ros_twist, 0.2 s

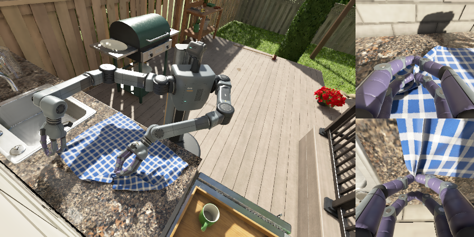R 382 -855 42, 26 -27 -93, 71 70 0, 0, tips 22 -9 176, 22 10 176, -22 6 177, -22 -6 177. L 563 -525 49, 51 -74 -44, -82 -57 0, 0, tips 22 4 177, 22 -8 177, -22 -11 176, -22 8 177. Camera 1010 -460 864, -66 28 -69, 26 96 14

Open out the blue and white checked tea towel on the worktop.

right_twist: {linear: {x: -0.022, y: -0.013, z: 0.001}, angular: {x: 0.00, y: 0.00, z: 0.00}}
right_gripper: {position: 0.000}
right_thumb: {thumb_x: 0.000, thumb_y: 0.000, thumb_z: 0.000}
right_index: {index_x: 0.000, index_y: 0.000, index_z: 0.000}
right_middle: {middle_x: 0.000, middle_y: 0.000, middle_z: 0.000}
right_ring: {ring_x: 0.000, ring_y: 0.000, ring_z: 0.000}
left_twist: {linear: {x: -0.031, y: -0.026, z: -0.041}, angular: {x: 0.00, y: 0.00, z: 0.00}}
left_gripper: {position: 0.000}
left_thumb: {thumb_x: 0.000, thumb_y: 0.000, thumb_z: 0.000}
left_index: {index_x: 0.000, index_y: 0.000, index_z: 0.000}
left_middle: {middle_x: 0.000, middle_y: 0.000, middle_z: 0.000}
left_ring: {ring_x: 0.000, ring_y: 0.000, ring_z: 0.000}
